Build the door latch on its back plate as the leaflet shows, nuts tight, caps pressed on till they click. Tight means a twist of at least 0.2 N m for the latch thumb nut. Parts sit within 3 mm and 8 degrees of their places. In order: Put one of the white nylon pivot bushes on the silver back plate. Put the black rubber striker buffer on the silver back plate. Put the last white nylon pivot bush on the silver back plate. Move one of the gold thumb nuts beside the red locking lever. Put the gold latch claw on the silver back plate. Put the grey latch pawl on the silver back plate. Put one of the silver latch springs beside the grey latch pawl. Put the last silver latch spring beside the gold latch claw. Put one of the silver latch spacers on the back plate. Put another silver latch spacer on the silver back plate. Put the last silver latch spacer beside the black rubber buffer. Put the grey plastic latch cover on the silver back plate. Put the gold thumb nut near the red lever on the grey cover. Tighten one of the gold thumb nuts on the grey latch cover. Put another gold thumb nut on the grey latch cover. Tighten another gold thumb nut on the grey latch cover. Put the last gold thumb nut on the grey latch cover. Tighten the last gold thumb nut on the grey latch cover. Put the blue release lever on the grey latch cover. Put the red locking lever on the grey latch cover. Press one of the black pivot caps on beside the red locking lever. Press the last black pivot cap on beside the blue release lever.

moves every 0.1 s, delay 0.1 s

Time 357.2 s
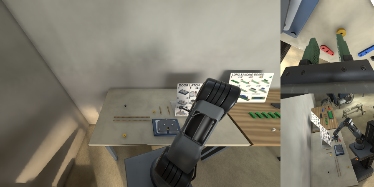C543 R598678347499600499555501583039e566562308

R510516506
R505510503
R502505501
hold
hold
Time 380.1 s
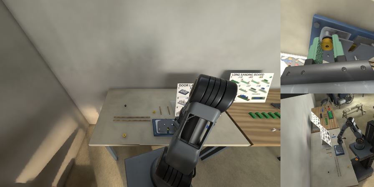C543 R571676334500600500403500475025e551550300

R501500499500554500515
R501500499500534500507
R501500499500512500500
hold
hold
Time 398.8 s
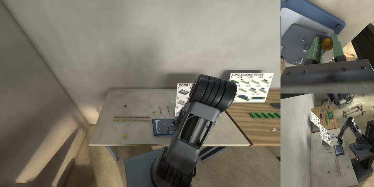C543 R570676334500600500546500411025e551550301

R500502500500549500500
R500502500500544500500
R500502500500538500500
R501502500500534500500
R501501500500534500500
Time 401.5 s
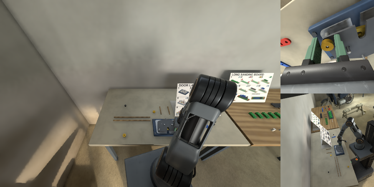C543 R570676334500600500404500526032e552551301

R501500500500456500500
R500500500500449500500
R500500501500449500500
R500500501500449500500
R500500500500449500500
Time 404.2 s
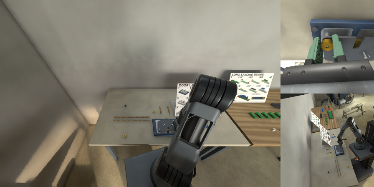C543 R571676334500600500400500491025e552550301

hold
R501499501500501500500
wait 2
R501499501500499500514
R501499501500499500507
hold
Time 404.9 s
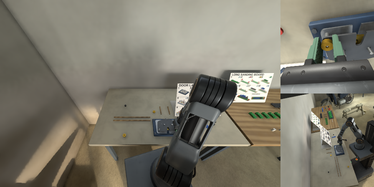C543 R571676334500600500400500497025e552550301

hold
R501500500
hold
R500500500500496500500
R500500500500476500500
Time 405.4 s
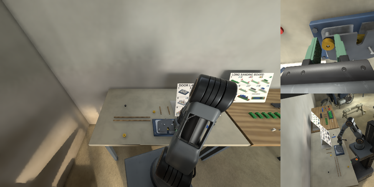C543 R571676334500600500400500494032e552550301

R500500500500454500500
R500500500500445500500
R500500499500443500500
R500500499500443500500
R500500500500443500500
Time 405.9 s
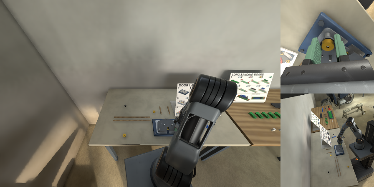C543 R571676334500600500450500413032e552550301

R500500501500443500500
R500500501500443500500
R500500500500443500500
R500500500500443500500
R500500500500443500500
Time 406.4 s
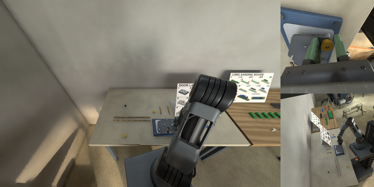C543 R571676334500600500554500416032e552551301

R500500500500443500500
R500500500500443500500
R500500500500443500500
R499500500500443500500
R499500499500443500500
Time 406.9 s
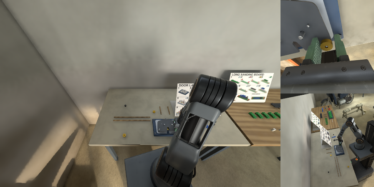C543 R571676334500600500600500509032e552551301

R499500499500443500500
R500499500500443500500
R500500501500443499500
R500500500500443499500
R500500500500443500500
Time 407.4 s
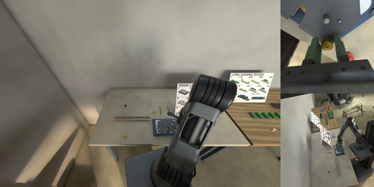C543 R571676334500600500538500592032e551550301

R500500500500443500500
R500500500500443500500
R500500500500447500500
R501500500500467500500
R501500500500489500469
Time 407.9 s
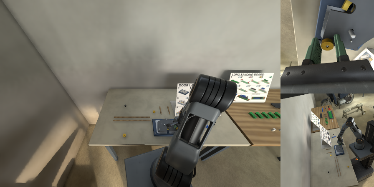C543 R571676334500600500448500586032e552550301

R500500500
R499500500500500500500
hold
hold
hold
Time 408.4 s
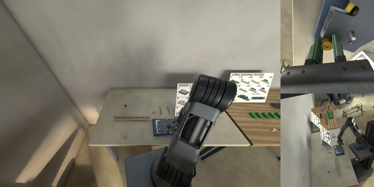C543 R571676334500600500447500585024e551550301

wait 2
R500500500500519500500
R500500500500539500500
R500500500500545500500
R500500500500545500500
R500500500500545500500
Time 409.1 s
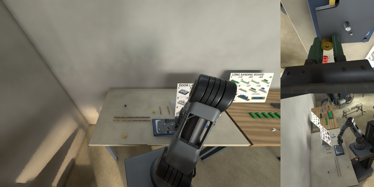C543 R571676334500600500508500600024e551550301

R500500500500545500500
R500500500500545500500
R500500500500545500500
R500500500500545500500
R500500500500545500500
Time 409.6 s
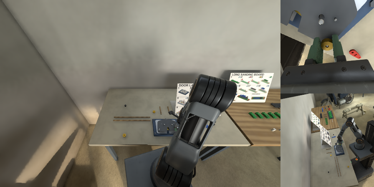C543 R571676334500600500581500559024e552550301

R500500501500545500500
R501500501500545500500
R501500501500545500500
R501500501500546500500
R501500501500546500500
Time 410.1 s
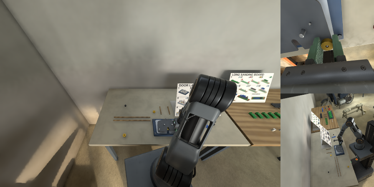C543 R571676334500600500597500477024e552551301

R501499501500545500500
R501499501501545500500
R501499501501544499500
R501499501500534500500
R500500500500484501500
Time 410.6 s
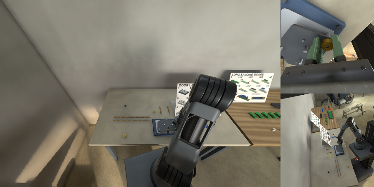C543 R571676334500600500554500416025e552551301

hold
hold
hold
hold
R499500498500511499500
R499500497499523499500
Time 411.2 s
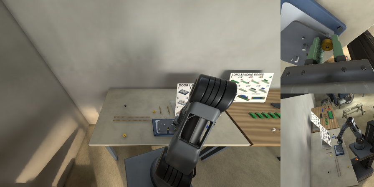C543 R571676334500600500571501429024e552550301

R499500497499529500500
R499500498500530500500
R500500499500530500500
R501500499500530500500
R501500499500531500500
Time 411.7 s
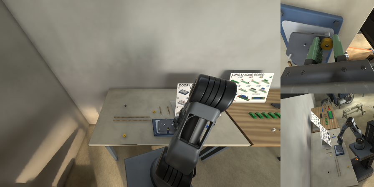C543 R570676334500600500527500404025e551550301

R500500499500530500500
R500500499499529500500
R501500499499530500500
R501500499500531500500
R500501498500529500500
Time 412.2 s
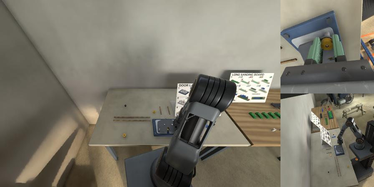C543 R570676334500600500473500404026e551550301

R500501498500518500500
R500501498500507501500
hold
hold
R500500500500500500500
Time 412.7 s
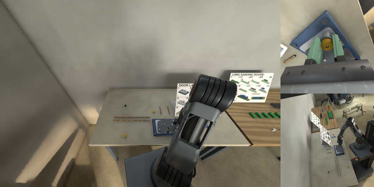C543 R570676334500600500453500411025e552550301

hold
hold
hold
R500500500500500500515
R500500500500500500507
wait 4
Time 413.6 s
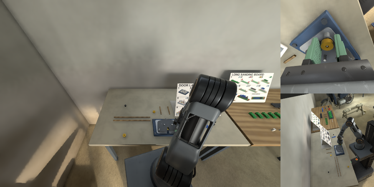C543 R570676334500600500453500412032e552551301

R500499500
R500492499
R499484499499500500508
R490481500499497500500
R479482501500492500500
R468489502500481500500
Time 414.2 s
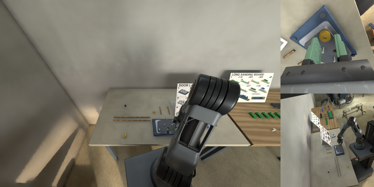C543 R566669334500600500459500409040e546546295

R460497503500470500500
R458500503500465500500
R458500502500463500500
R458499501500462501500
R458499502500462501500
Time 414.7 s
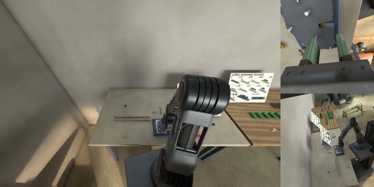C543 R543668335501600500522500402040e536544293

R459501500500463501500
R460502498500463501500
R461503498500463501500
R460504499500463500500
R459507498500463500500
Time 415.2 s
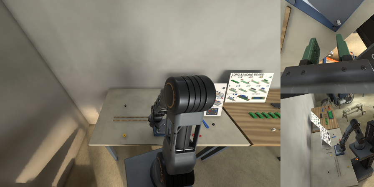C543 R521669334501600500580499440040e527545294

R460509497500462501500
R460509496500462501500
R459509496500463501500
R460509496499463501500
R462509496499463501500
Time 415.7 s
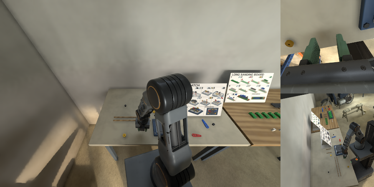C543 R499673332501600500600499507040e516548298

R463508494500463501500
R462508492500463500500
R458510491500465500500
R456512492500469501500
R462513493500479501500
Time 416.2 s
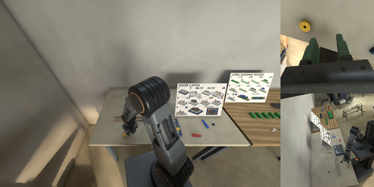C543 R477678328501600500574499567040e502553299

R471514494500491501500
R482512497
R492509500
R498505501
hold
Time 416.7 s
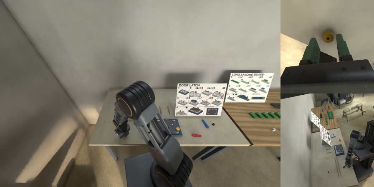C543 R468684326500600500568500573040e495558301

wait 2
R500501501
R499504502
R499505503
R499505502
R500505501
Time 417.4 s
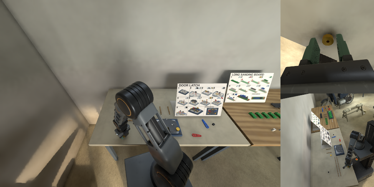C543 R468686327500600500569500573040e494559302

R500505500
R500505500
R500505500
R500503500
hold
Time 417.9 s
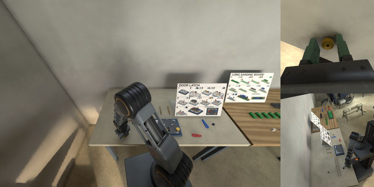C543 R468688327500600500569500573040e493561304

R500500500500500500461
hold
hold
hold
hold
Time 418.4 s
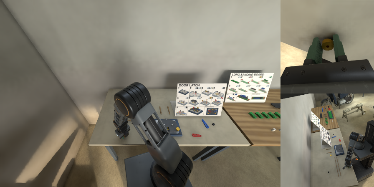C543 R468688327500600500569500573025e493561304

hold
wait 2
R500491500
R501481501500499500500
R509473503500492500500
R519471505499483500500
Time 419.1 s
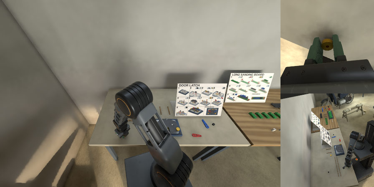C543 R468683328500600501567500574025e497556300

R528477507499473500500
R534485507500466499500
R537490507501463499500
R538492506500462500500
R537492505500463500500
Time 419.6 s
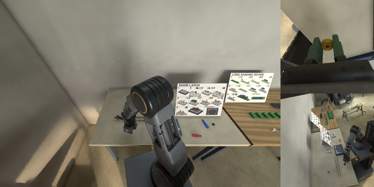C543 R486673331500600500515500599025e511549297

R536492504500463499500
R537494504501462499500
R538495504501462500500
R538496502500463499500
R538497500500463499500
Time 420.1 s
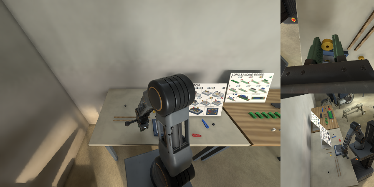C543 R506669334499600500447499585025e522545294

R539498500500462499500
R540499500500465499500
R540499500500476500500
R539500500500487500500
R530502500
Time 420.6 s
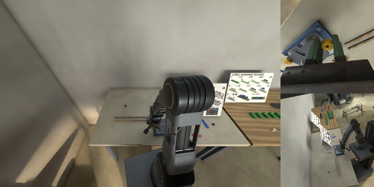C543 R527668333499600500409499542025e531544293

R519505500
R509506500500500499500
R504505500
R501503500
hold
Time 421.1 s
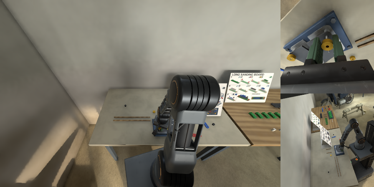C543 R535671333500600500408500539025e533545295

hold
hold
R500501501
R501503501
R501504501
R501504500
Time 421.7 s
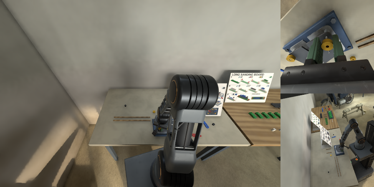C543 R535672334500600500408500539025e533546297

R500504500
R500505500
R499506500
R500505500
hold
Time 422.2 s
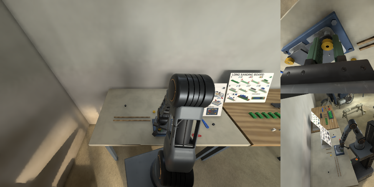C543 R535675333500600500408500539025e533547300

hold
R499501501500524500500
R499501501501548500500
R499501501501556500500
R500501501500557500500
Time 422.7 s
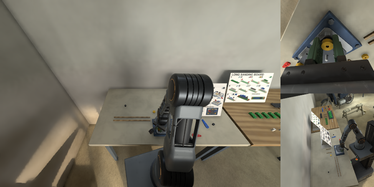C543 R535675334500600500435500576025e533547300

R500501501500558500500
R500501501500558500500
R500501500500557500500
R500501500500557500500
R500501499500558500500
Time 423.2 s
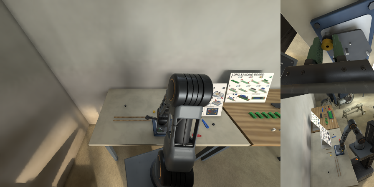C543 R535675334500600500537500593025e533547300

R500501499500558500500
R500501498500557500500
R500501498500557500500
R500501498500558500500
R499501498500558500500
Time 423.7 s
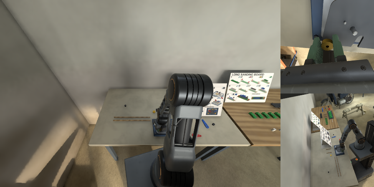C543 R535675334500600500600500509025e533547300

R499501497500557500500
R499501497500557500500
R498501498499558500500
R498501498499558501500
R497501498500557501500
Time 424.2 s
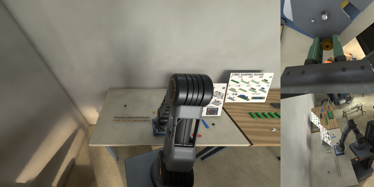C543 R535675334500600500554500416025e533547300

R497501498500557500500
R497501499500557501500
R497501499500557501500
R497501500500558500500
R497501500500558500500
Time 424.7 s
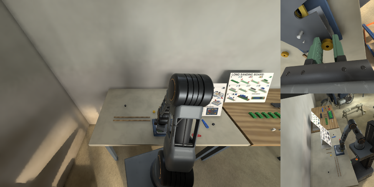C543 R536675334500600500451500413025e533547300

R498501501500557501500
R498502501500553500515
R498501501501533500507
R498501502501512501500
hold
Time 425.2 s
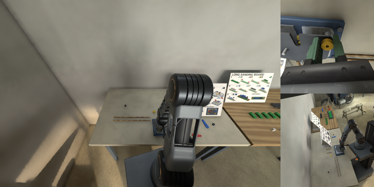C543 R535675334500600500402500479035e533547300

hold
R501500500
hold
hold
hold
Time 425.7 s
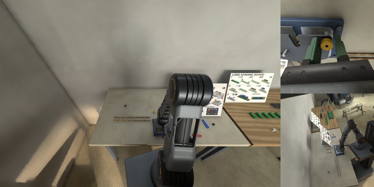C543 R535675334500600500402500479032e534547301

R499500500500475500500
R499500500500451499500
R500500500500443499500
R500500500500442500500
R501500500500442500500
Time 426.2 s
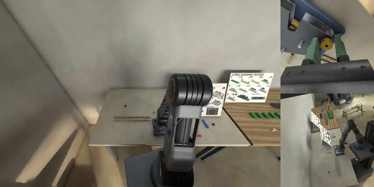C543 R535675334500600500447500415032e533547301

R501500500500442500500
R500500500499442500500
R500500500499442500500
R500500500500442500500
R500500500500442500500
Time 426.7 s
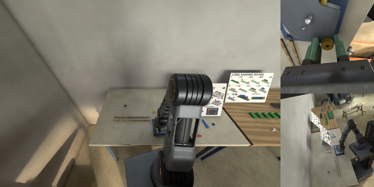C543 R535675334500600500553500415032e533547301

R500499500500442500500
R500500500500442500500
R500500500500442500500
R500500500500442500500
R500500501500442500500
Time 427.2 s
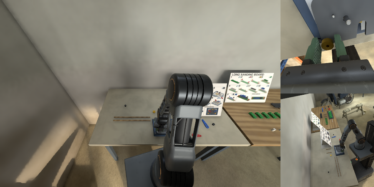C543 R535675334500600500600500510032e533547300

R500500500500443500500
R500500500500442500500
R500500500500442500500
R500500500500442500500
R500500500500442500500
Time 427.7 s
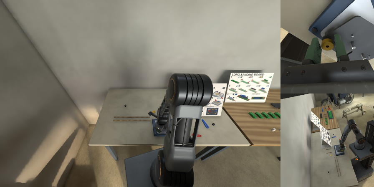C543 R535675334500600500536500593032e533547301

R501500500500443500500
R501500500500443500500
R500500500500442500500
R500500500500442500500
R500500500500442500500
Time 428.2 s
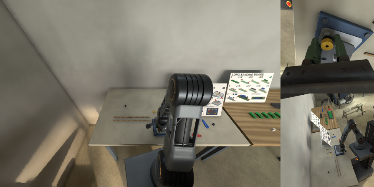C543 R536675334500600500433500574032e534547301

R500500500500446500500
R499500500500466500500
R499500500500488500468
R500500500
hold
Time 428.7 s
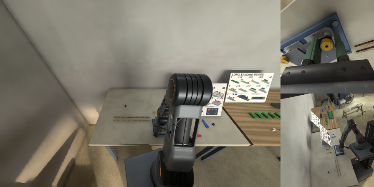C543 R535675334500600500405500530032e533547301

hold
hold
hold
R499500500501504500500
R499500500501525500500
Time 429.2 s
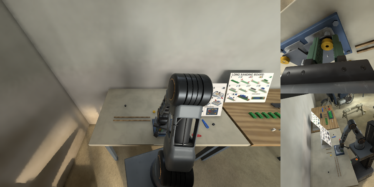C543 R535675334500600500406500533025e533547301

R500500500500547500500
R500500500500557500500
R500500501500558500500
R500500501500558500500
R500500501500558500500
